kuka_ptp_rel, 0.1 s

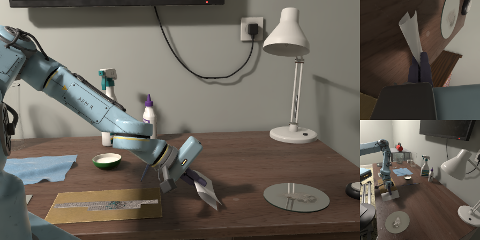R joints -57 77 -58 125 -14 -19 20, 548 -18 45, 53 -56 -64, 44 -47 77, 1. Torso joints 498. Camera -99 -473 399, 76 60 -24, 62 -79 -2

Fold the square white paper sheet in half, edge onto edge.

PTP_REL {A1 -0.63, A2 1.27, A3 0.05, A4 -0.09, A5 1.19, A6 -0.13, A7 0.51}
GRIP(0.2)
